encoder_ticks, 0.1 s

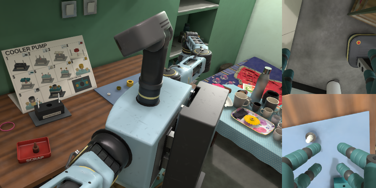R joints 82 107 -88 48 -84 87 -28, 148 -782 99, 0 0 -100, -85 52 0, 23, tips 19 -19 131, 19 20 131, -19 20 131, -19 -20 131. L joints 30 119 -26 111 -64 88 -83, 337 470 221, 0 0 -100, 0 -100 0, 112, tips 19 66 131, 19 -66 131, -19 -66 131, -19 66 131. Torso joints 636. Base. Camera -160 576 811, 32 -78 -55, -89 -44 11
2983,3267,1042,2590,1090,3041,1729,23,19,-19,131,19,20,131,-19,20,131,-19,-20,131,2390,3402,1752,3313,1318,3045,1100,112,19,66,131,19,-66,131,-19,-66,131,-19,66,131,636,0,0,2048

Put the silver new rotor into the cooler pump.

2979,3246,1045,2561,1092,3039,1602,23,19,-19,130,19,19,131,-19,19,131,-19,-20,131,2390,3402,1752,3313,1318,3045,1100,112,19,66,131,19,-66,131,-19,-66,131,-19,66,131,636,0,0,2048
